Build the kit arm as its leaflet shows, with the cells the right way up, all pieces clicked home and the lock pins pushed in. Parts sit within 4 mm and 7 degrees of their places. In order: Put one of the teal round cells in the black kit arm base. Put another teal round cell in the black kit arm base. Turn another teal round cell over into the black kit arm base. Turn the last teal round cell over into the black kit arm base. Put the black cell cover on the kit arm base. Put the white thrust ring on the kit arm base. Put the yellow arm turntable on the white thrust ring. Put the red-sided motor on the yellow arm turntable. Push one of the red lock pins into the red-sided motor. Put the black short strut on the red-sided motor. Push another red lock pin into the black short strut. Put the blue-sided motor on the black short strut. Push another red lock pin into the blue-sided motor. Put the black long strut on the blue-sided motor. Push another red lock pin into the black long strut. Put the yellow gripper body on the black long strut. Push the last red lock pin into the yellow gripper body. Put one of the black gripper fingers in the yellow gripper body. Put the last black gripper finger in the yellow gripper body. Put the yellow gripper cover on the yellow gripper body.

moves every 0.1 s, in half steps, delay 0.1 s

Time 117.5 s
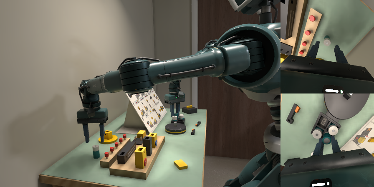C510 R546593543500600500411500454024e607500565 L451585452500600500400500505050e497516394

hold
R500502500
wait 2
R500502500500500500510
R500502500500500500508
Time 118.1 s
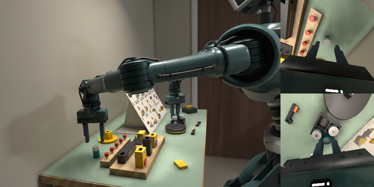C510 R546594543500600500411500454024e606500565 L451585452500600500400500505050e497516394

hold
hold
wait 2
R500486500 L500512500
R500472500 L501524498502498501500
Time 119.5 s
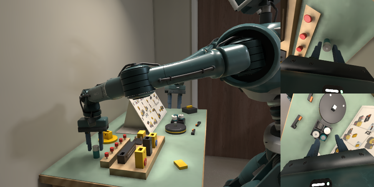C510 R544579539489597479410481460050e617498569 L451594452500600501400500505031e497520395

R491476479468506517500
R491478479468506517500
R491476479466506516500
R490474481466506516500
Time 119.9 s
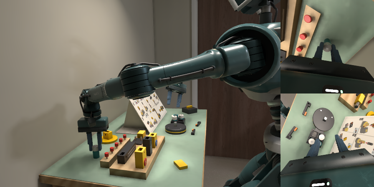C510 R542574534476587457412461471050e625504572 L451594452500600501400500505025e497520395

R490476481467506519500
R491476479467506519500e526530503
R491474479468504517500e524524502
R491474479468504517500 Le501494498
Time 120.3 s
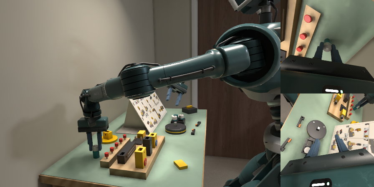C510 R540569529463570439418445487050e632510573 L451594452500600501400500505025e497520395

R490474481466506516500
R492474482466506516500
R492474482468506517500
R492474482467506519500
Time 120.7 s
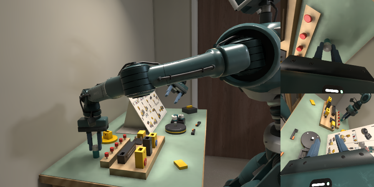C510 R538563525454548426425434505050e636517572 L451594452500600501400500505025e497520395

R492474482465506518500
R492474482466506516500
R492472482468504517500
R493474483468504517500
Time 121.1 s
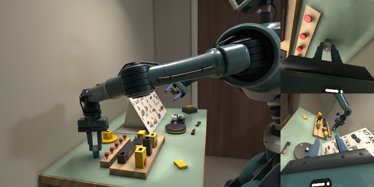C510 R536557521445522419434429525050e638526571 L451594452500600501400500505025e497520395

R495480488475504514500
R498486492484504509500
R498492495
R499498497497500501500
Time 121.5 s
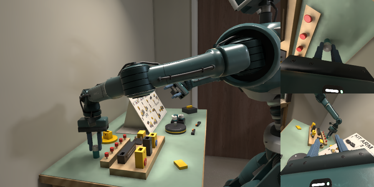C510 R535552518442502419442429540050e639534568 L451594452500600501400500505025e497520395

hold
hold
L502484501
L504466502503500499500
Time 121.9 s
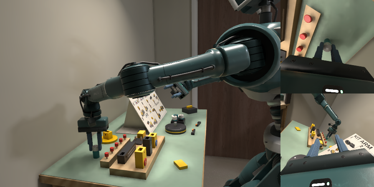C510 R535552518442500419442429541050e639534568 L451594452500600501400500505025e497520395

L516452513508500493500
L532448524514498487500
L546450536520496479500
L555454541527496476500
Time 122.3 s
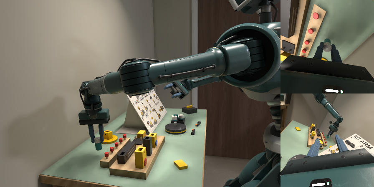C510 R535552518442500419442429541050e639534568 L454585455504600507400504504025e497517392

L560456544528496474500e501494480
Re499496502 L560456544528496474500
L559454546528498474500
L559454546529498475500
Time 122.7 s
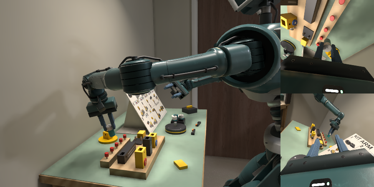C510 R535552518442500419442429541050e639534568 L467575464522594526402521504025e498516388

L560458544528496474500
L560458544528496474500
L560462544528496474500
L559464546528496474500
